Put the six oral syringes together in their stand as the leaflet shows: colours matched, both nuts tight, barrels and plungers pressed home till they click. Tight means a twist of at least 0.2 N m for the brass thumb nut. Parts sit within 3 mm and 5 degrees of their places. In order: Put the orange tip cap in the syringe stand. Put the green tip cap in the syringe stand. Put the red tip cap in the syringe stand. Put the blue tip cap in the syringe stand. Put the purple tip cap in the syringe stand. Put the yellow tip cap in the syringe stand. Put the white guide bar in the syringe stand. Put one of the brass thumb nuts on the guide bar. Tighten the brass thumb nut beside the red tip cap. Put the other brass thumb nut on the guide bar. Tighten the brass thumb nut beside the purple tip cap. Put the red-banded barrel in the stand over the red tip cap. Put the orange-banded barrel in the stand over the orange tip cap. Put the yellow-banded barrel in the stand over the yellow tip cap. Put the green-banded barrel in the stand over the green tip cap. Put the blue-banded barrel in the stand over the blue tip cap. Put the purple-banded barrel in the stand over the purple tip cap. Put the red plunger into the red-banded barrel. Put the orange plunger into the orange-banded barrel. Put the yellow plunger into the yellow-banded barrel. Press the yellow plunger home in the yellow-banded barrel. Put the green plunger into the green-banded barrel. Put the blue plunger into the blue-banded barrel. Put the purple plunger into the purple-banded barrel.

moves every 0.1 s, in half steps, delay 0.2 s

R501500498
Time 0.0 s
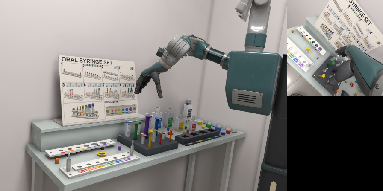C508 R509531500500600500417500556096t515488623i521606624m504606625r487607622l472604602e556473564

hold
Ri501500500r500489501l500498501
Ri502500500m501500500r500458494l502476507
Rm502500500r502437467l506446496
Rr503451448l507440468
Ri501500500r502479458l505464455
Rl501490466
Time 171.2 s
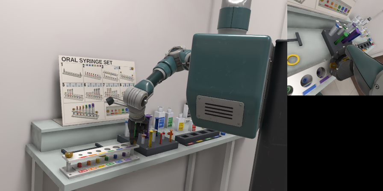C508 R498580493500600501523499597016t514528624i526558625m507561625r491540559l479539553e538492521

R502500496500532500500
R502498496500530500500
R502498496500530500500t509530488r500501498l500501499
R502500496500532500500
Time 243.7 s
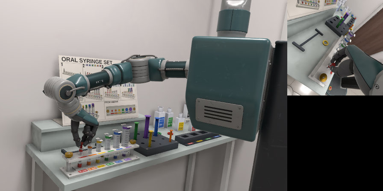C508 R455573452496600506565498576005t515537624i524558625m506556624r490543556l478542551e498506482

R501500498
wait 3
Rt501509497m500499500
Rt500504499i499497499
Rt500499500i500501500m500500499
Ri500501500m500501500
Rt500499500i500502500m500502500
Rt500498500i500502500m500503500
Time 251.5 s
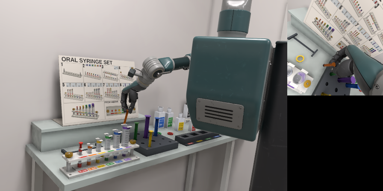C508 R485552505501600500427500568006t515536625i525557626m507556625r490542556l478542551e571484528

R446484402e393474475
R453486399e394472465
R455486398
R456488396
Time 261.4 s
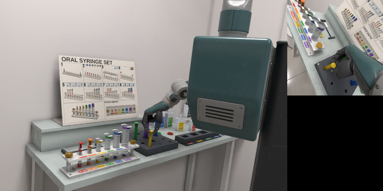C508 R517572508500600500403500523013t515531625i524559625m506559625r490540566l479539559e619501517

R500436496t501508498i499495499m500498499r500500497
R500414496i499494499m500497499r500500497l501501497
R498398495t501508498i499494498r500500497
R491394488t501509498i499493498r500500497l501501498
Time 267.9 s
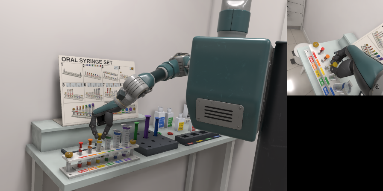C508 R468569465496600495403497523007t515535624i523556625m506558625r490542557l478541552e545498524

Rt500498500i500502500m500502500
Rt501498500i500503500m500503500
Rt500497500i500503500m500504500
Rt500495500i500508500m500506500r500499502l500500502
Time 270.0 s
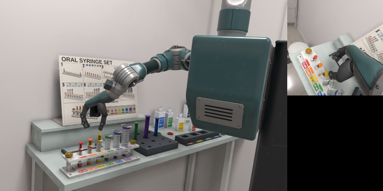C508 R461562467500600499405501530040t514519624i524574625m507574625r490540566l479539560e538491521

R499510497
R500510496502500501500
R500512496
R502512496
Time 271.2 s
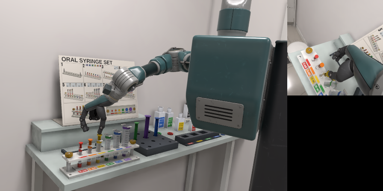C508 R461565466500600500405500531041t516519625i524574625m507575626r490540566l479539560e536493520

R513466514500504500500t499504500i500498500m500496500
R529460539500510500500i500499500m500498499
R548468563500514500500t500508499i500497500m500496499r500500498l500500499
R558480582500516500500t500502500i500497500m500498500r500501500l501500500
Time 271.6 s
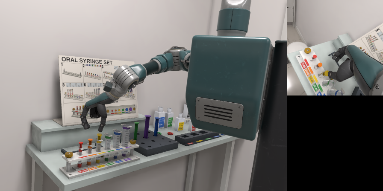C508 R462561469500600500406500533037t515521625i523573625m507572626r490540566l479539560e542490523

R561492588500518500500t500504499i500499500m500498500r500501500l501500500
R561500588500520500500t500499500i500499500r500500501l500500501
R561502588500520500500i500499500e601504512
R563502589503520499500
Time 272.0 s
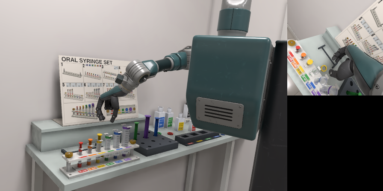C508 R476557489500600500411500546030t515526624i523571625m507570625r490541566l479539560e563490528

R563500589503520499500
R563500589500520500500
R562502591500518500500
R560510585500518500500
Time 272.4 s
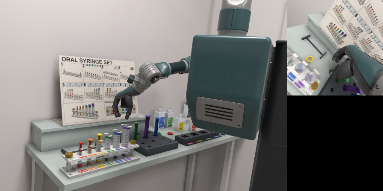C508 R489558509499600500419500559031t515524624i523570625m507570625r490540566l479539560e584492529

R554520577501516498500
R536526551501512498500
R518528526
R506520506
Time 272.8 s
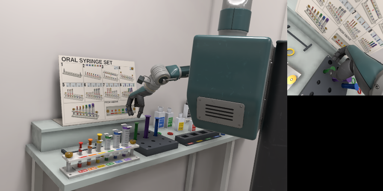C508 R499561524500600500426500567031t515524624i523570625m507570625r490540566l479539560e598496526

R503508499502502501500
hold
R502498496
hold
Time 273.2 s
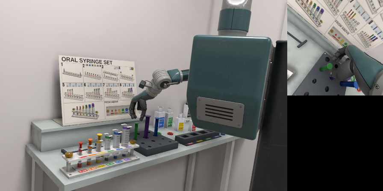C508 R501564526500600500427500568031t515524624i523570625m507570625r490540566l479539560e599496526

hold
R497514496
R496530495500498500500t500502500i500498500m500498500
R497534496t500505500i500496500m500496500
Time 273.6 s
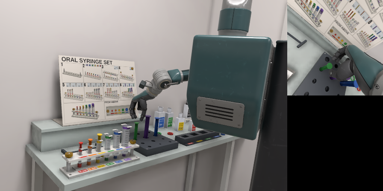C508 R500566526500600500427500568031t515524624i523570625m507570625r490540566l479539560e599496526

R499528497i500496500m500496500
R500516496t500504500i500496500m500496500
R502504496500500500500t500504500i500496500m500496500
Rt500504500i500496500m500496500
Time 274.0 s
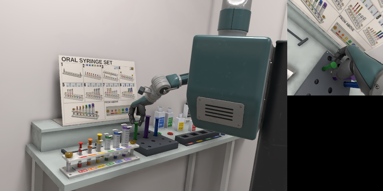C508 R500571526500600500426500568020t515530624i523565625m507565625r490540566l479539560e597498526

Rt500504500i500495500m500496500
Rt500504500i500495500m500496500
R499496497t500499500i500501500m500495500
R499482497i500501500m500498500
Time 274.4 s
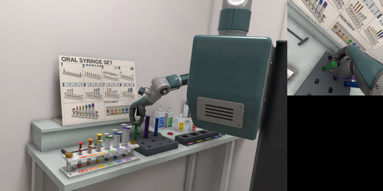C508 R500571526500600500427500568014t515532625i524561626m507560625r490540566l479539560e597498526

R500462496t500506498i500496499l500500499
R502438496t500511497i499494499m500499499r500500497l501500497
R498422495t500507498i500496499m500500499
R480416482m499498499r500500497l501500497e490474501
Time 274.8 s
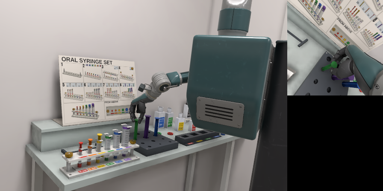C508 R500562526500600500427500568012t515533624i524560626m507560625r490540564l479539558e599496526

R458420468t501506499i499496499r500500497l500500497e460466510
R435438453t501507498m500496498r500500497
R424462438t501508498i499495498r500500497l500501498
R428476424r500501497l501501498
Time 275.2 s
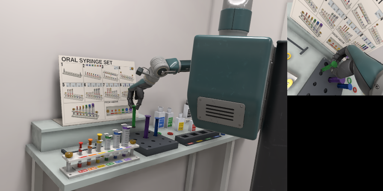C508 R490547519500600500427500568011t515534624i524560626m506559625r490540561l479539555e591490528

R440480415
R456482405i499495499r500501498l500501498e412470495
R467482398t501509498
R479484393498500499500t501510497i499494498r499501498
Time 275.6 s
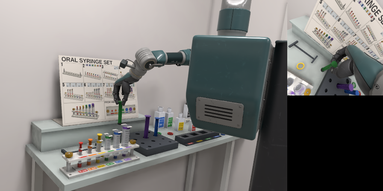C508 R479544504500600500427500568011t515534624i524560625m507559625r490541558l479540553e570484528

R488486393l500501499
R493492396r500501499
R494498403r500501499
R496506427
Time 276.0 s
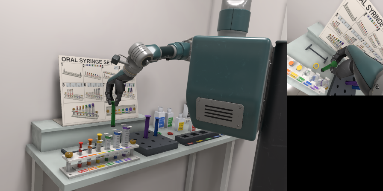C508 R476541482500600500427500568011t515534624i524560625m507559625r490542556l478542551e552480524

R498512453
R501510478
hold
hold
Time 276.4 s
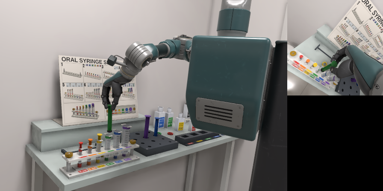C508 R475543471500600500427500568011t515534624i524560625m507559625r490543556l478542551e542479521

hold
hold
R499500497502498501500
R502500496503498504500t502509498i498493498m499496499
R504500497502498505500
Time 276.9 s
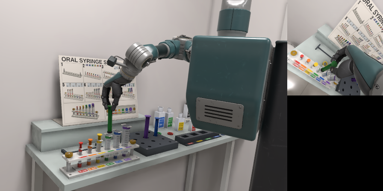C508 R475543471499600500426499567011t515534624i524560625m507559625r490543556l478542551e542479521

R504500497503496506500
hold
R502502496503498504500
R501502498503498504500
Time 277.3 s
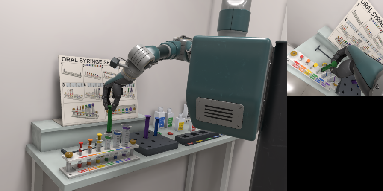C508 R475543471496600502425496566011t516534624i524560625m506558625r490543556l478542551e543480521

R501502498
R502504496
R500508496
R500508496
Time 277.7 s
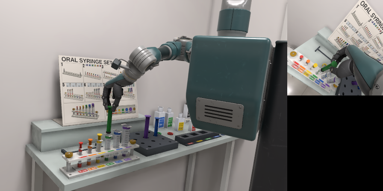C508 R475544471494600503424494565011t516534624i524560625m506558625r490543556l478542551e543481522

R499508497
R501508498
R502506496
R502504496
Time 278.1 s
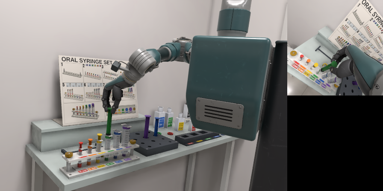C508 R475546471495600503424494565011t516534624i524560625m506558625r490543556l478542551e543482522

hold
hold
Rt500509497
R502502496t500511496
R502518496t501513496i499491497m500495498
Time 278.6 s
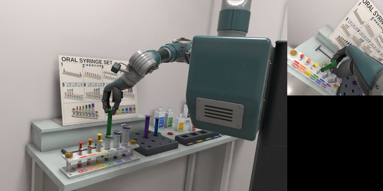C508 R475547471495600503424494565011t516534624i524560625m506558625r490543556l478542551e542482522

R499536497
R499552497i498491497e492524502
R501560498t501513496
R501560498
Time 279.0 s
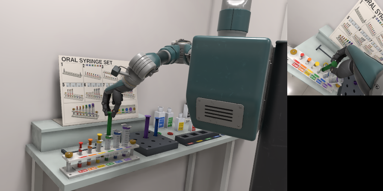C508 R475552471494600502424494565010t515534624i524560625m506558625r490543556l478542551e541486522

R502554496
R502538496
R502524496
R501514498
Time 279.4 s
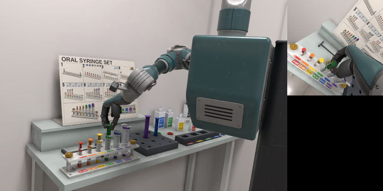C508 R475565471494600502424494565010t515534624i523560625m506558625r490543556l478542551e539492521

R499512497
hold
hold
hold
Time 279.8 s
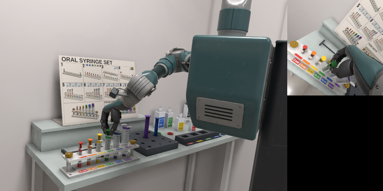C508 R475566471494600502424494565010t515535624i523560625m506558625r490543556l478542551e538493521

R501500498500500500500
hold
hold
hold
hold
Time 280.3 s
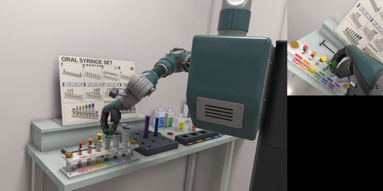C508 R475566471494600502424494565010t515535624i523560625m506558625r490543556l478542551e539493521

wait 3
Rt501512496
Rt501506499i499496499m500498499
Rt500499500i500501500m500501500
hold
R501500498t500498500i500501500m500502500
Rt500498500i500502500m500502500
Rt500497500i500503500m500504500
Rt500492500i500506500m500507500r500498503l500498502
Rt500491500r500498506l500498505
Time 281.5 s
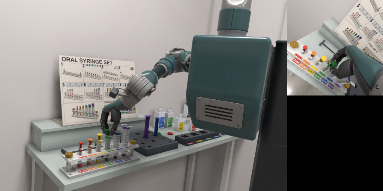C508 R475566471494600502424494565015t515532624i524563626m506561625r490543556l478542551e539493521

Rt500492500r500498506l500499504
R500498496t500498500r500500503l500500502
R500490496t500502500r500500502l500500502
R501476498t500501500i500501499m500502500r500500502
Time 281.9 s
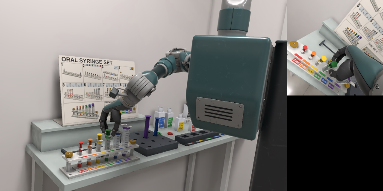C508 R475566471494600502424494565030t515523624i524568626m506568625r490540562l478540555e539493521

R506456506500502500500t500498500i500504500m500504500r500500502
R513440514r500500502l501500502
R528448536499502497500r500500502
R545472563499504497500
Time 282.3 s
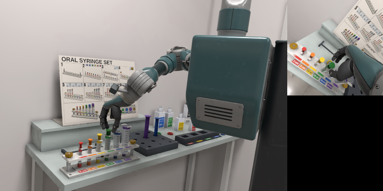C508 R476558473494600502425494566034t515523624i524571626m506571625r490540564l478540558e542489523

R555492583499506497500l500500501
R559500587500508500500l500499501
R558500586500508500500
R557500584501508498500e625512505
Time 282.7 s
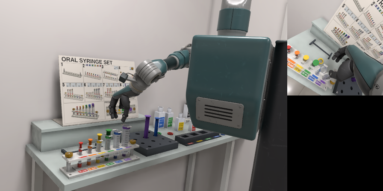C508 R487555489496600502428496569035t515522624i524572626m506572625r490540566l479539559e565488528

R557498584499506497500e618510492
R557498584499506497500
R558500586501508498500
R559500587501508498500
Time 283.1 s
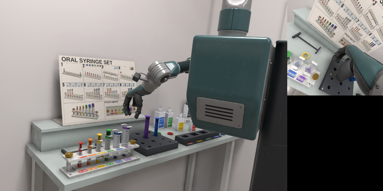C508 R499555508497600501431498572035t515522624i524572626m506572625r490540566l479539560e590491528

R558498586501508498500
R558498586501508498500
R558498586501506498500
R558500586501506498500
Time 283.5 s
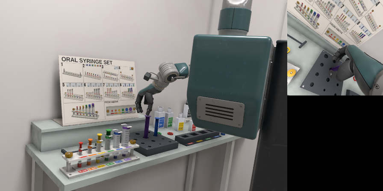C508 R511555527499600501435498576035t515522624i524572626m506572625r490540566l479539560e610496522

R555504583500508500500e554522468
R552512576500508500500e540522472
R538522555
R521528528501502498500
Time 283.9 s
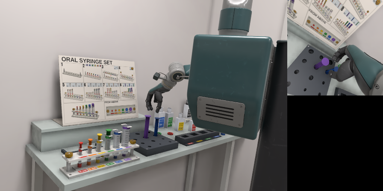C508 R523556545500600500439500579035t515522624i524572626m506572625r490540566l479539560e621501515

R508526507
hold
hold
R501498498
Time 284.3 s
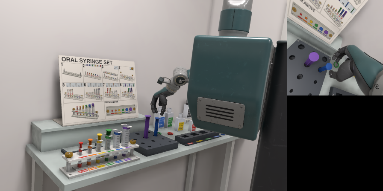C508 R526561549501600500440500580035t515522624i524572626m506572625r490540566l479539560e622501515

hold
R501506498
R500516496
R500524496
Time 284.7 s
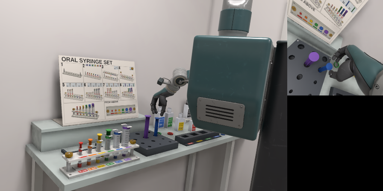C508 R526562549500600501440500580035t515522624i524572626m506572625r490540566l479539560e622501515

R500526496499500502500i500499500
R500524496t500505500i500494500m500496500
R500520496
R499512497i500494499m500496500
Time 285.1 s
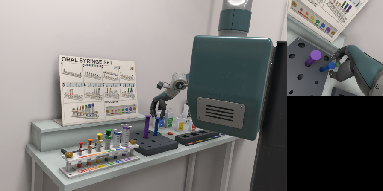C508 R526567549500600500440500580033t515523624i524570626m506571625r490540566l479539560e622501515

Rt500504500i500494500m500496500
Ri500495500m500496500
R502500496t500504500i500495500m500496500
Rt500499500i500499500m500496500
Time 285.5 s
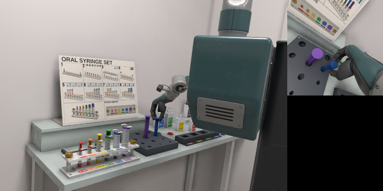C508 R525569549500600500440500580020t515528624i524562626m506564625r490540566l479539560e621501516

Rm500496500
R499488497m500496500
R499470497m500495500
R502446496m500495500
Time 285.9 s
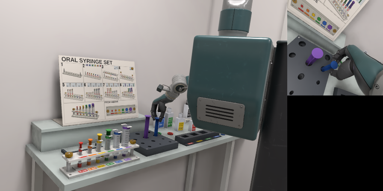C508 R525568549500600500440500580019t515527624i524562626m506560625r490540566l479539560e621501515

R502426496t501506499i500497499m500500499
R500408496t501508499i500495499m500499499r500500497l501501498
R497398496t500506499i500496499
R493398485i499496499r500500497l501500497
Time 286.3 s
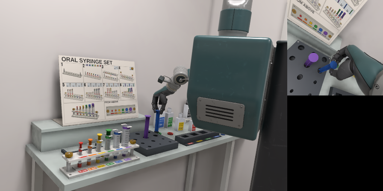C508 R526554549499600500440500580016t515529624i524561625m506558625r490540565l479539559e623501514

R483404468t501506499i499495499m500498499r500500497l500500498
R469424444t501507499r500500497l500500498
R454450425t501508498i499494498m500498499r500500497l500500498
R446474411t502509498m500498499r500500497l500501498
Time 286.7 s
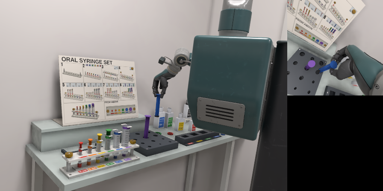C508 R522534543499600500440500580015t514529624i524560626m506558625r490540561l479540556e620499516

R443490408i498494498m500497499l500501498
R444496406t502509498r500501498l500501498
R444496406498500499500l500501498e424456527
R445496404r500501498l500501498e414448524
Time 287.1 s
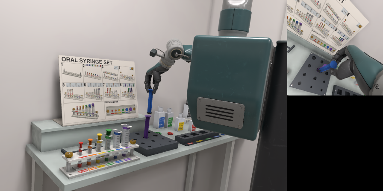C508 R509531522500600500440499580014t515530624i523560626m506557625r490541558l478541553e607494523

R444494406e407450520
R445498404e398460515
R444496406r499502499e391458507
R445496404e386458497
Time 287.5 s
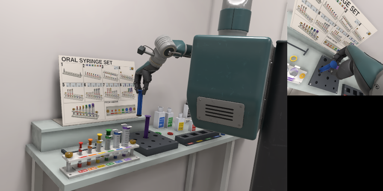C508 R497530503500600500440500580014t515530624i523560626m506557625r490541556l478542551e586483527

R445498404e383462489
R448508412e389474482
R454526422498500499500e399490481
R467534443e425502484
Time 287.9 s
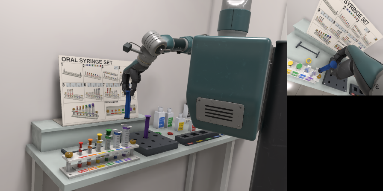C508 R486532484500600501440500580014t515530624i523560626m506557625r490543556l478542551e560474525

R485536469
R498526487
hold
hold
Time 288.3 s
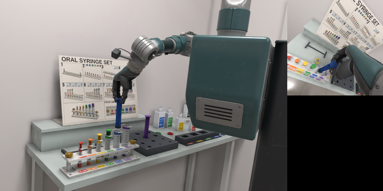C508 R483538478500600500440500580014t515530624i523560626m506557625r490543556l478542551e549476523

hold
hold
R499500497502496501500
R501500498504492502500
R503500499504486502500
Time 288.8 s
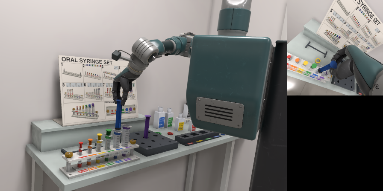C508 R483538478500600500439500579014t515530624i523560626m506557625r490543556l478542551e549476523

R503498499505482503500
R502498501505480503500
R501500498505480503500
R501500498503486504500
